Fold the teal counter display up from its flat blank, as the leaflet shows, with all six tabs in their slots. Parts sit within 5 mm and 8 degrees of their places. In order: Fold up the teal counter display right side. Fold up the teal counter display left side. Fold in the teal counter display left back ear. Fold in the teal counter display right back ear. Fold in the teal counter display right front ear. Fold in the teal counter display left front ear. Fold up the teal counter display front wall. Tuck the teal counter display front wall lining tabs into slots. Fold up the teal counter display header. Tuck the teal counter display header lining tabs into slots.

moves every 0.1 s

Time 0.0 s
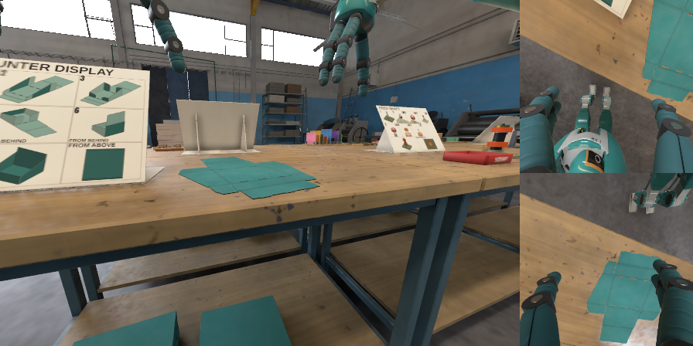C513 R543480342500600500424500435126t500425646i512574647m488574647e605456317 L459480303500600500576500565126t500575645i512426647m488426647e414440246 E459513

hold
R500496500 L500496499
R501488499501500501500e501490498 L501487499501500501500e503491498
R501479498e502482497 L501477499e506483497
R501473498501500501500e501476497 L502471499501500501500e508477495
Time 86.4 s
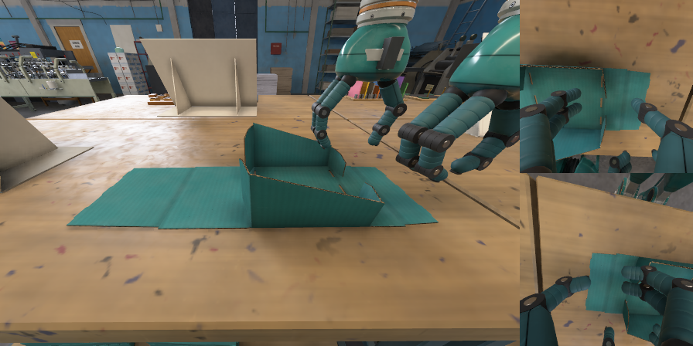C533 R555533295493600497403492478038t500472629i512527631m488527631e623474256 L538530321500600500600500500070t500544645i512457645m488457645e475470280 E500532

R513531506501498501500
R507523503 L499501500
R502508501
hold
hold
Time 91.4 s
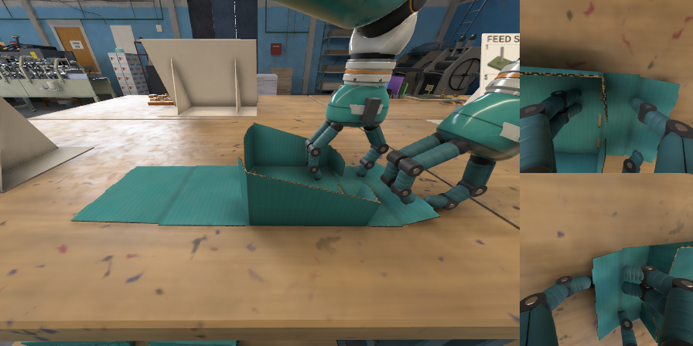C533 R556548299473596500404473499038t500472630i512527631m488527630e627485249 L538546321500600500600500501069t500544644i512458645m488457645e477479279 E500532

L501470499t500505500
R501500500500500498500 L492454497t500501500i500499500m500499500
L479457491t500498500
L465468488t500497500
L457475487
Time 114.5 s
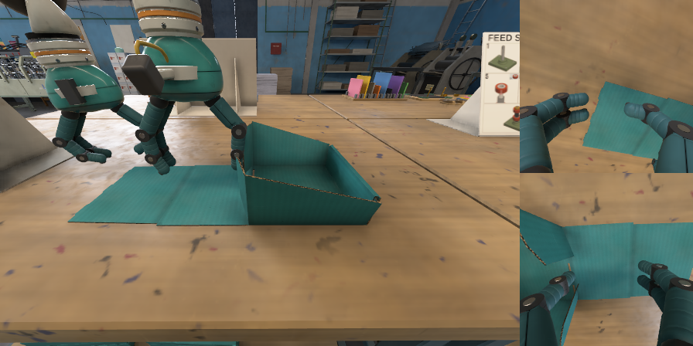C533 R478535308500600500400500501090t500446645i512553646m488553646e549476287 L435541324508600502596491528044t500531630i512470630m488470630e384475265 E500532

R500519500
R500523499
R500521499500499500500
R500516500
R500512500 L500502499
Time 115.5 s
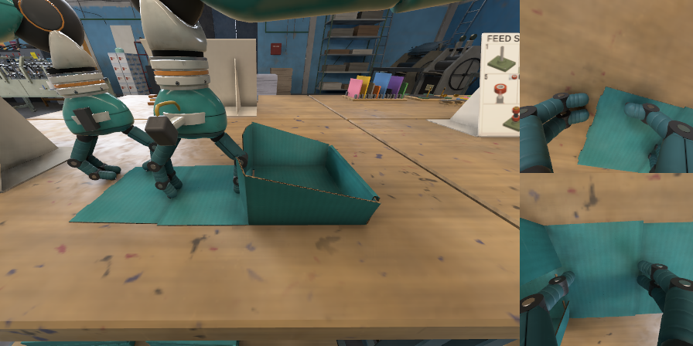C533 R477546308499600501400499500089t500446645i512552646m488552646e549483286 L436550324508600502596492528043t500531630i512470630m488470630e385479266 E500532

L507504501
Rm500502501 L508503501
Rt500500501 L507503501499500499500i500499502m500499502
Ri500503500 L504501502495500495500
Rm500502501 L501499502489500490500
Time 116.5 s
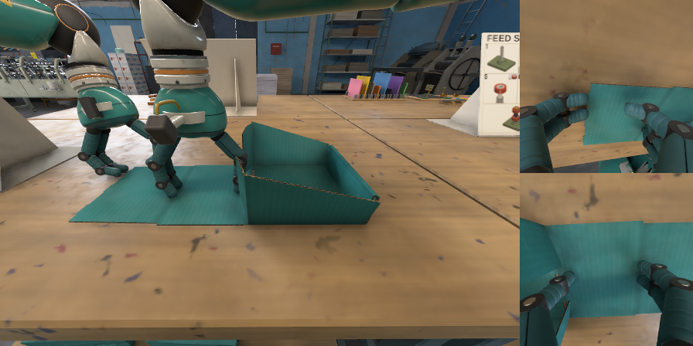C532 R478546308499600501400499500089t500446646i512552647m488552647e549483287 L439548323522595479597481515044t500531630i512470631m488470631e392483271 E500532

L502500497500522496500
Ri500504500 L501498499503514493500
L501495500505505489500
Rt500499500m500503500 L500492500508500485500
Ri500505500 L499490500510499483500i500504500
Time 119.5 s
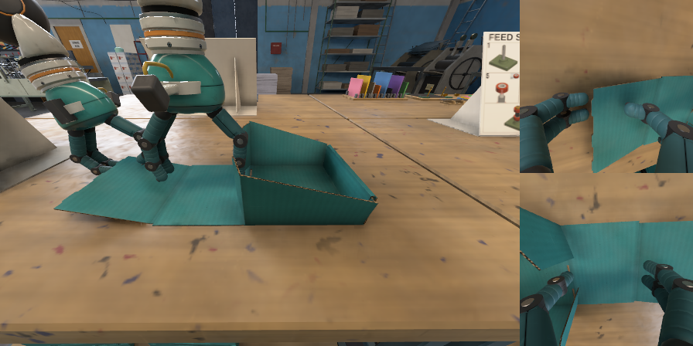C533 R478538308500600500400500500099t500444645i512560646m488559646e550479286 L438546322529596500596471500044t500531630i512470631m488470631e380481260 E500532

R503448498i500494501m500495501
R518464498i500494501m500494501e517478502
R534481497
R546494495i500498500
R552499493m500499500 L500501500
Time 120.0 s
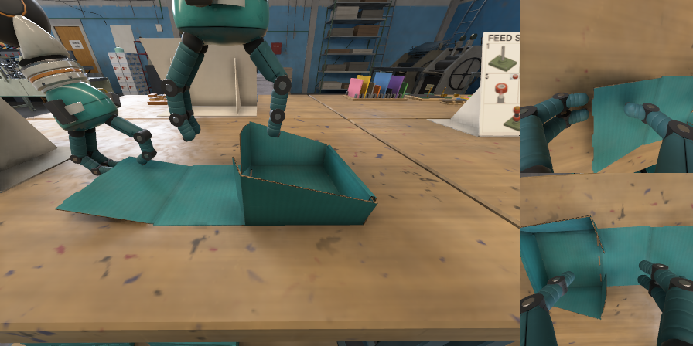C533 R494521306500600500400500500092t500445645i512554647m488554647e563470287 L438546322529596500596471500044t500531630i512470631m488470631e380481260 E500532

R554501493
R554502494
R553506495
R553510496e548502482
R553514497e547502479
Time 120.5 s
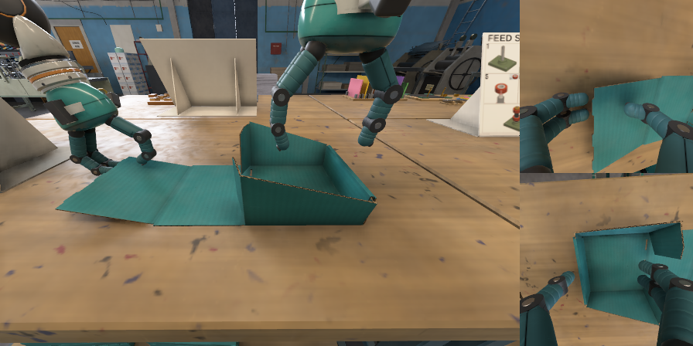C533 R523524303500600500400500500091t500445645i512553646m488553647e592472280 L438546322529596500596471500044t500531630i512470631m488470631e380481260 E500532

R552517498
R548521498
R540525499
R523538499
R507547499
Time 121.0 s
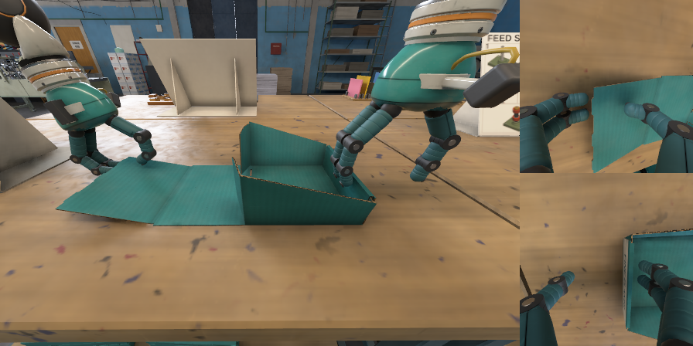C533 R543539302500600500400500500091t500445645i512553646m488553647e610477269 L438546322529596500596471500044t500531630i512470631m488470631e380481260 E500532

R500536500
R499518501
R500510500
R500511500
hold
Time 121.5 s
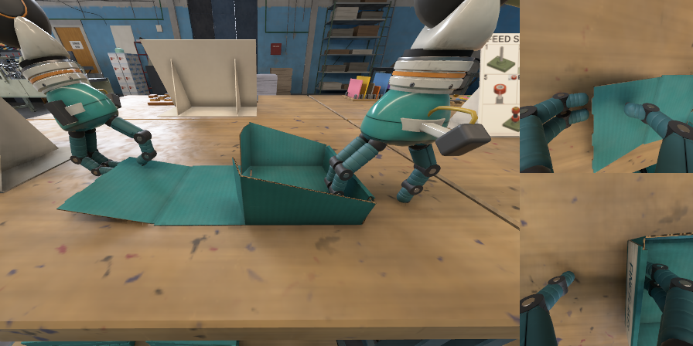C532 R543547303498600501400498500090t500445645i512552646m488552646e610482269 L438546323529596500596471500044t500531630i512470631m488470631e380481261 E500532

R501510500
hold
Rt500501501i500501501
hold
Rm500502501
L500499502
Ri500501501 L500498503
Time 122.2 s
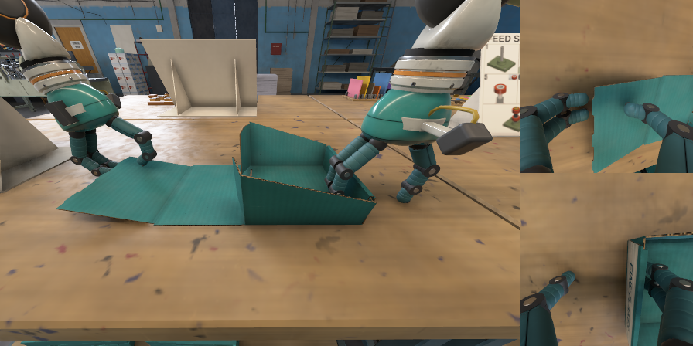C533 R543546303498600500400498500090t500446646i512553646m488552646e610482268 L438547323529596500596471500044t500531630i512470631m488470631e380481261 E500532

Rt500501500
hold
Rm500503501
hold
Rt500501500i500502501 L499497501500500494500
L496491501500500483500
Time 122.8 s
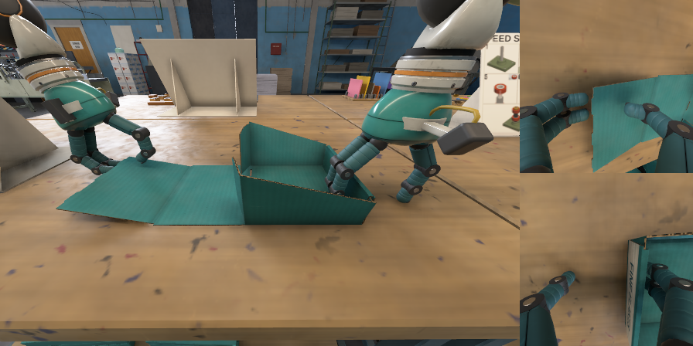C533 R543546303497600500400497500090t500446645i512553646m488553647e610482268 L438545323536593500593464500044t500531630i512470631m488470631e380481260 E500532

L496490501500500482500
Ri500501501 L501495501500500491500
L505496502500500495500
L504492501500500491500
L502486501500500490500
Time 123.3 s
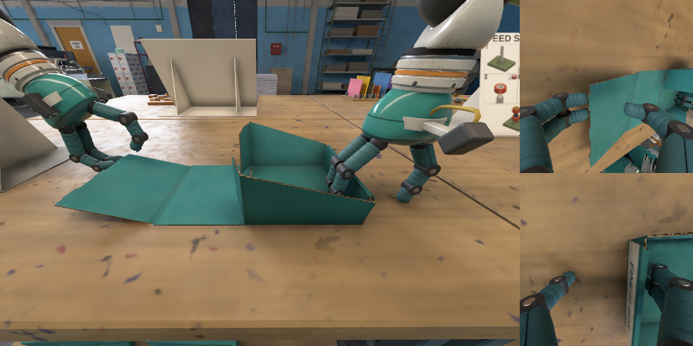C533 R543546303497600500400497500090t500446645i512553647m488553647e611482268 L439540323554584500584446500044t500531630i512470631m488470631e377484256 E500532

Rm500503500 L505482501500500492500
L509478501
L512475501500500498500
L514474502
L516476502
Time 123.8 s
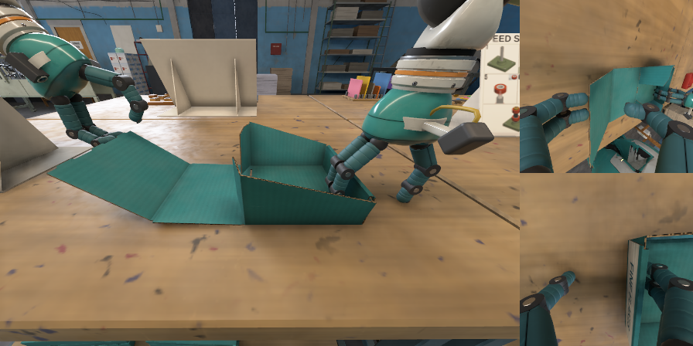C533 R543546303497600500400497500090t500446645i512553647m488553647e611482268 L444528323559581500581441500044t500531630i512470631m488470631e376481256 E500532

L520478502499500499500i500501500
Rm500504500 L524480502499500497500
L526478501500500497500
L527474500
L527471501
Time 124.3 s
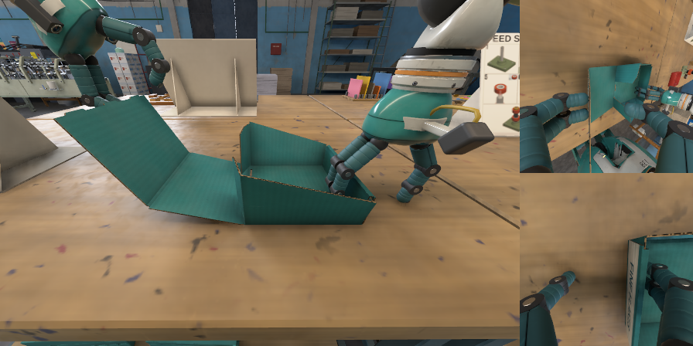C533 R543546303497600500400497500090t500446645i512553647m488553647e611482268 L458514323561579500579439500044t500531630i512470631m488470631e380477261 E500532

Rt500500501 L528471501e512485513
L530472501
L532473501
L534475501
L536477502
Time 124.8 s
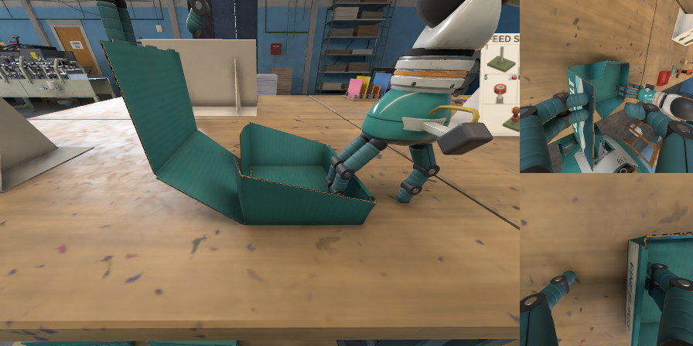C533 R543546303498600500400498500090t500446646i512553647m488553647e610482268 L476499323561579500579439500044t500531630i512470631m488470631e389470269 E500532

Rt500499500 L538481502
Ri500502500 L541484501
Rt500499499 L543487501
L545491502
L546496502
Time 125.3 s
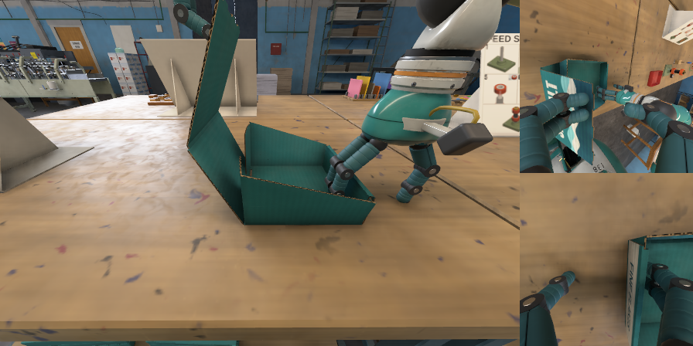C533 R543546303498600500400498500090t500446645i512553646m488553647e610482268 L497491323561579500579439500044t500531630i512470631m488470631e404465279 E500532

Rm500504500 L547502502
L543506501500500498500
L535510501500500497500
L522517501500500496500
Ri500501501 L508526501500500495500
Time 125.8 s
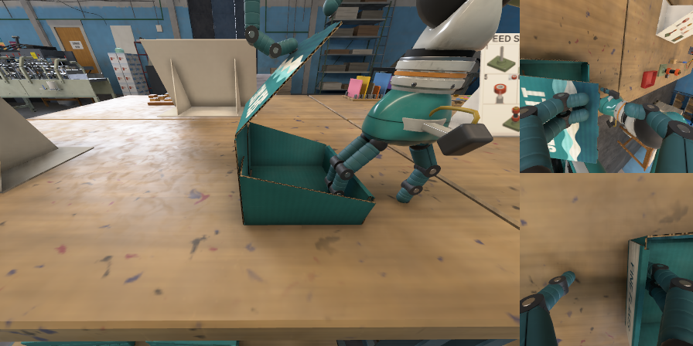C533 R543547303497600500400497500090t500446645i512553646m488553646e610482268 L518497323565576499576435500044t500531630i512470631m488470631e418468285 E500532

L493529502
L480528502500499502500
Rt500499501 L476524501500500513500
L479521501500500527500
L477518501500500529500i500499500m500499500
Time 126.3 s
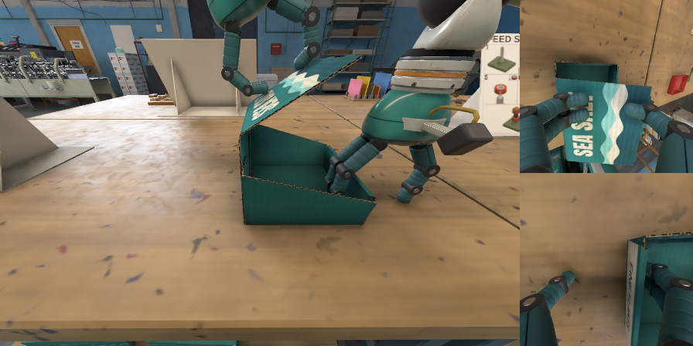C533 R543546303498600500400498500092t500445646i512552646m488555647e611482268 L507510323545590500590455500043t500531630i512471630m488470631e417469284 E500532

L468519501500500518500e498486499
Rm500501500 L469519501500500509500
Rm500499500 L484514501500500507500
L497511501499500507500
L502510502499500507500
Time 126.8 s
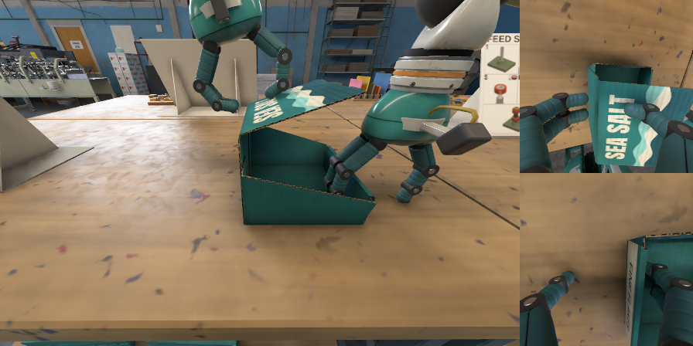C533 R543546303498600500400498500092t500445646i512552646m488555646e610482268 L497517323529596500596471500044t500531630i512470630m488470631e417465284 E500532

Rm500499500 L501511501500500508500
Rt500501499i500502501m500498500 L501512501500500509500
L501512501500500509500
Ri500503501m500497500 L501511501500500509500
Rt500501500 L499512502500500509500
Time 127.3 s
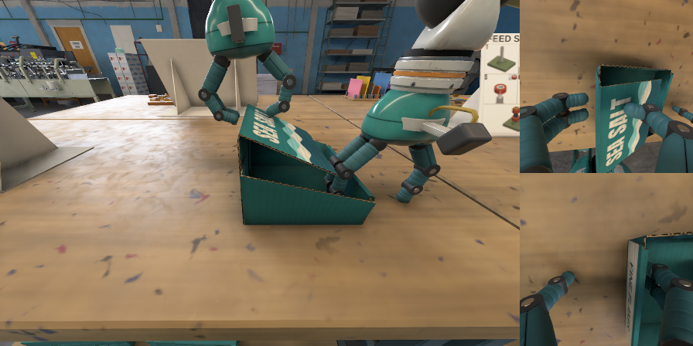C533 R543547303497600500400497500092t500445645i512553646m488555646e610482268 L497524323512599500599488500044t500531629i512470630m488470631e424464286 E500532

Ri500503502m500497501 L498513502500500508500
Rm500497501 L498515501500500507500
L498518501500500507500
Rt500501501m500497501 L499516501500500505500
Rm500497500 L499508501
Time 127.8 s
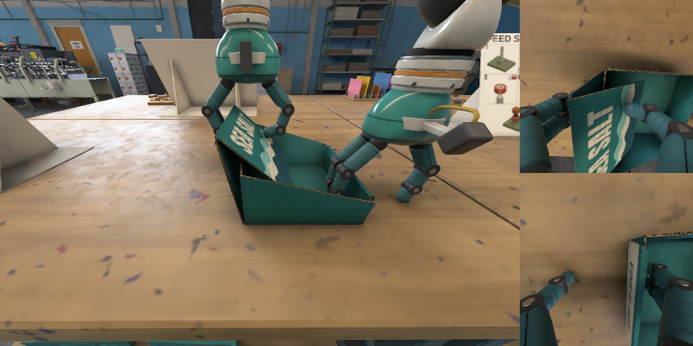C533 R543546303497600500400497499091t500446645i512553647m488554647e611482268 L496531323501600500600499500044t500531629i512470630m488470631e430466287 E500532

Ri500503501 L500503501500500501500
L500501501
Rt500501500
Rm500501500
Li500501500
Ri500503500 L500502501m500501500
hold
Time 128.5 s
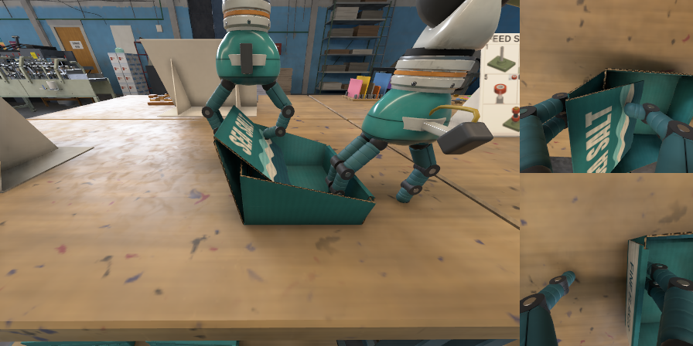C533 R543546303497600500400497500089t500446646i512553647m488552647e611482268 L496532323500600500600500500044t500531630i512470630m488469631e431466287 E500532

Rm500502500
hold
hold
R496488500t500505500i500496500m500495500 L498507501t500499500i500505500m500505500
R491467500i500495500 L496511501
R482453500i500495500m500495500 L496509501i500505500m500505500
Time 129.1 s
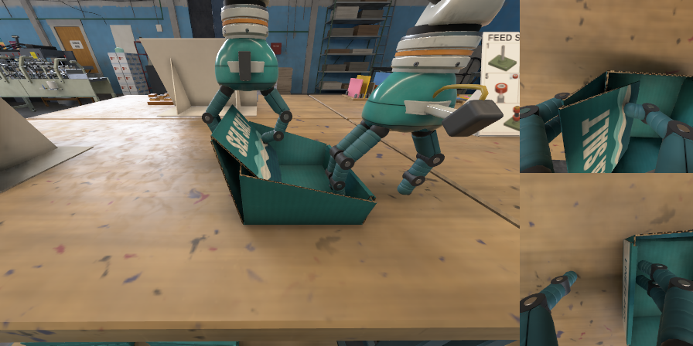C533 R542542302499600500400499500086t500449646i512552647m488550646e609479270 L495534323500600500600500500042t500531630i512472630m488472631e430467287 E500532

R476456496t500502500i500495500m500495500e481476515 L499506499i500505500m500505500
R470461495i500495500m500495498 L500506499i500505500m500505500
R465465496t500502500i500495500m500495497 L500505500i500505500m500505500
R461470496499500503500t500503500i500495497m500494493 L500503501i500505500m500505500
R459475496499500507500t500503500i500495495m500495493 Lt500498500i500500499m500501500
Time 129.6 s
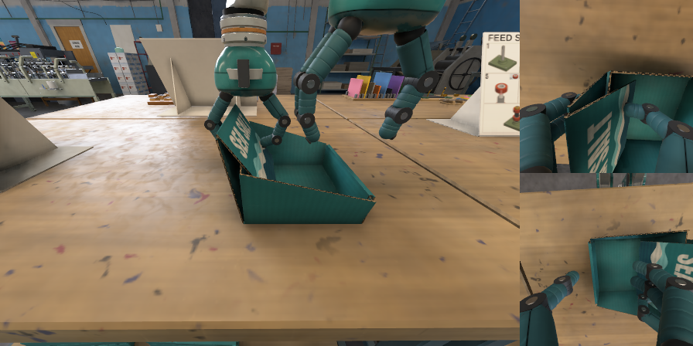C533 R524518300498600500400498500073t500453645i512544646m488541643e596469278 L495536323500600500600500500034t500531630i512479631m488479631e430468287 E500532

R456483497500500512500t500503499i500495493m500495493 Lt500492497i500503498m500503498
R453492497500500516500t500504497i500495493m500495493 Lt500486494i500507496m500507496
R452502497500500515500t500505494i500496493m500495493 Lt500484493i500511495m500511495
R455508498500501511500t500505493i500496493m500496494 Lt500489496
R472507499t500505493i500496493m500496497 Lt500491498i500510497m500510497
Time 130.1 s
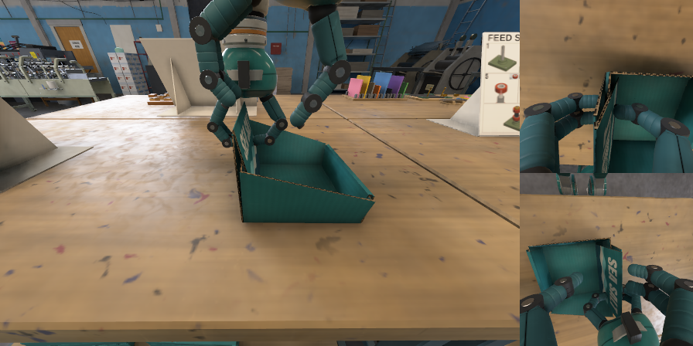C533 R498514299476597500403476501057t500460640i512535635m488532632e584473283 L495536323500600500600500500011t500516624i512488626m488488627e430468287 E500532

Rt500504494i500495496m500496499 Lt500494500i500508499m500508499
R500501500t500504494i500495498m500495500 Lt500493499i500507499m500507499
Rt500503495i500495499m500495500 Lt500492498i500508499m500507499
Rt500503496i500495500m500495500 Lt500491497i500509498m500509498
Rt500504498i500495500m500495500 Lt500490496i500510496m500510496
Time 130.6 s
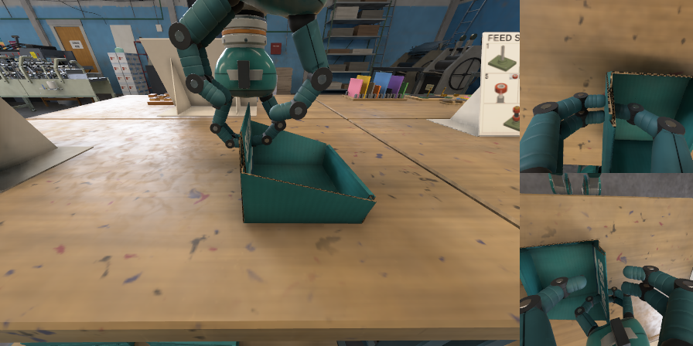C533 R496515299474597500403474501045t500466631i512529631m488526631e583473284 L495536323500600500600500500003t500513627i512492628m488492628e430468287 E500532

Rt500504499i500495500m500495500 Lt500489495i500511495m500511495
Rt500504500i500495500m500495500 Lt500488494i500512494m500512494
Rt500504500i500495500m500495500 L500501499t500487493
Rt500506500i500495500m500495500 L500501498
Rt500506500i500495500m500495500
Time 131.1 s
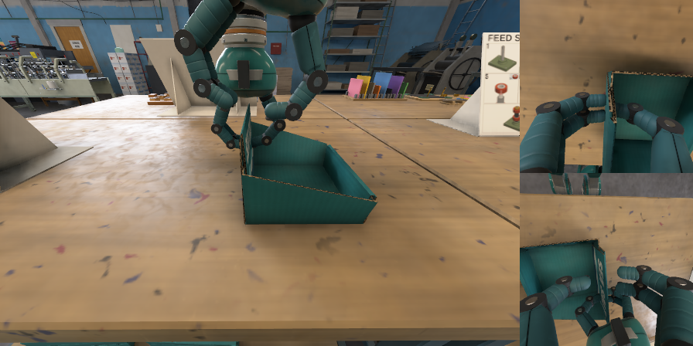C533 R496515299474597500403474501030t500472630i512521631m488518631e583473284 L495536323500600500600500500002t500513628i512493630m488494630e430468287 E500532

Rt500505499i500495500m500495500
Rt500505499i500495500m500495500
Rt500505500i500495500m500495500
Rt500505500i500495500m500495500
Rt500505500i500495500m500495500
